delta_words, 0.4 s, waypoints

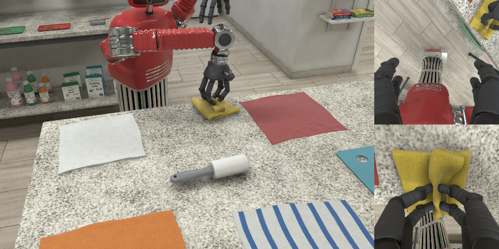R 80 633 1113, -12 99 -7, -84 -14 -52, 4, tips 19 -11 144, 18 9 143, -18 10 144, -18 -10 144. L 101 396 1368, 0 100 0, -54 0 -84, 126, tips 18 74 147, 18 -74 147, -18 -74 147, -18 74 147. Camera 1549, -1 55 83, 100 2 0

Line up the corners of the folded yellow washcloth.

R right 2 away 2 tipnear 2 ccw 4 tipleft 2 close 4t499497500i500503501m500502500r500499500 L right 0
